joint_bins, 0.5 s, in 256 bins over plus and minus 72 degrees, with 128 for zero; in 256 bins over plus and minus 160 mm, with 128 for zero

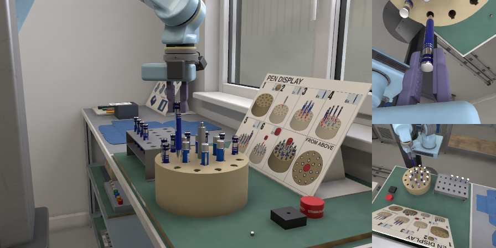R joints 40 29 -69 117 15 66 71, 47 -409 240, 0 0 -100, -58 -82 0, 14. Torso joints 525. Camera -627 -163 350, 92 -35 -20, -36 -93 0

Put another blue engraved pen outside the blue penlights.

129 130 129 130 131 125 127 32 128
